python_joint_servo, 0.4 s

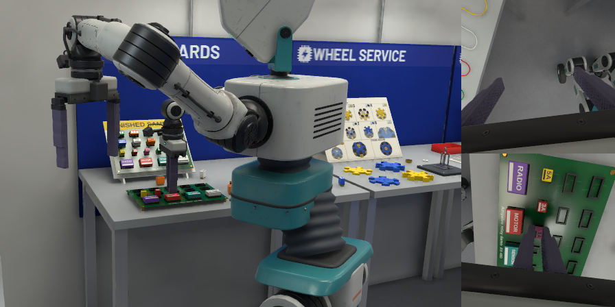R joints 93 28 -102 87 93 -79 1, 502 -130 39, -1 0 -100, 84 -54 -1, 13. L joints 13 118 7 118 124 -94 28, 309 391 270, 0 0 -100, 0 -100 0, 128. Torso joints 302. Base. Camera -524 1145 529, 52 -82 -22, -84 -54 3
right.servo_j([1.615, 0.493, -1.788, 1.520, 1.627, -1.377, 0.011])
right.gripper.move(0.013)
left.servo_j([0.229, 2.055, 0.118, 2.055, 2.158, -1.648, 0.483])
left.gripper.move(0.128)
torso.move(0.302)
base.move(0.000, 0.000, 0.000)

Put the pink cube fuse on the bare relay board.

right.servo_j([1.592, 0.492, -1.797, 1.523, 1.604, -1.358, 0.019])
right.gripper.move(0.000)
left.servo_j([0.217, 2.059, 0.125, 2.051, 2.160, -1.644, 0.481])
